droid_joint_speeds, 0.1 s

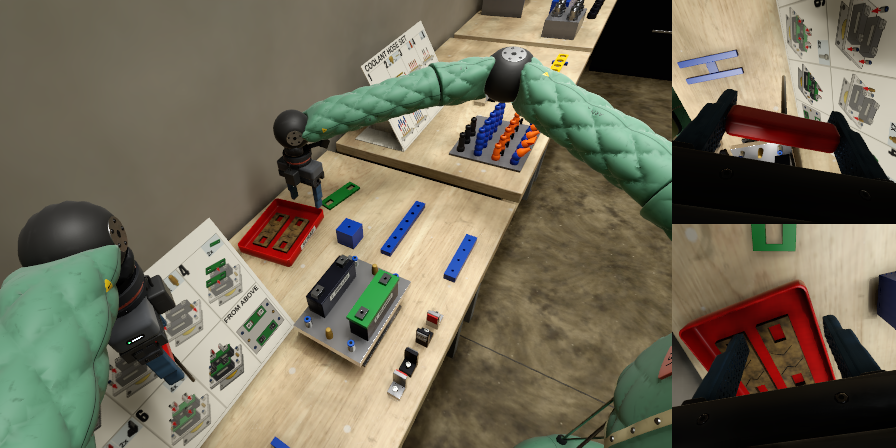R joints 105 31 -106 79 -76 83 -45, 927 -164 83, 0 1 -100, -100 0 0, 70. L joints 135 51 -123 100 -63 90 105, 755 348 280, 0 -1 -100, 91 -42 1, 83. Torso joints 480. Base. Camera 376 408 738, 45 -56 -70, -83 -54 -11

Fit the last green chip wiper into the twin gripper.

[0.03, 0.32, -0.03, 0.14, -0.05, 0.04, 0.28, 0.37, 0.00, 0.01, 0.00, 0.00, 0.00, 0.00, 0.00, 0.45, 0.001, 0.000, 0.000, 0.00]
